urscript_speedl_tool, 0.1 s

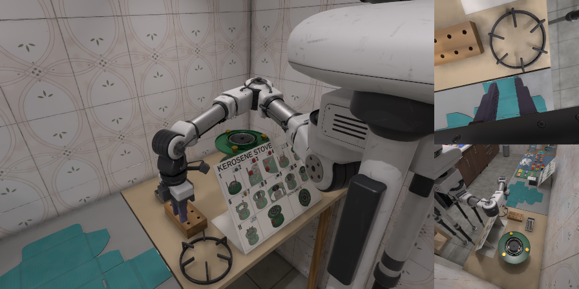R -129 486 527, 0 100 1, 60 1 -80, 27. Base. Camera 671, -2 45 89, 100 5 0

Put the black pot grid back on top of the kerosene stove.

speedl(in_tool([-0.022, 0.118, 0.029, 0.00, 0.00, 0.00]), a=5)
rq_move(192)
set_base([0.000, 0.000, 0.00])
